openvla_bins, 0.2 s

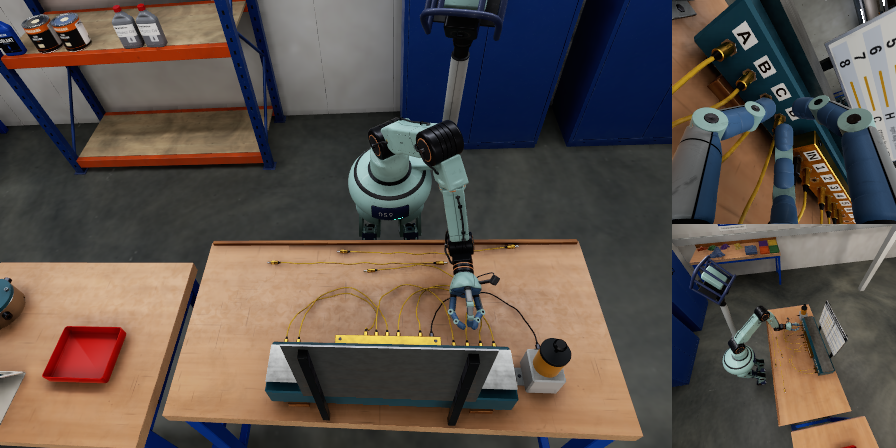R 378 284 1282, -4 88 -47, -91 -23 -34, 18, tips 0 -17 147, 15 8 147, -15 9 147. Base. Camera 1310, -10 -62 -78

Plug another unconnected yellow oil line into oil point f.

124 109 119 129 130 130 33 128 128 128 128 128 128 128 128 128 128 128 128
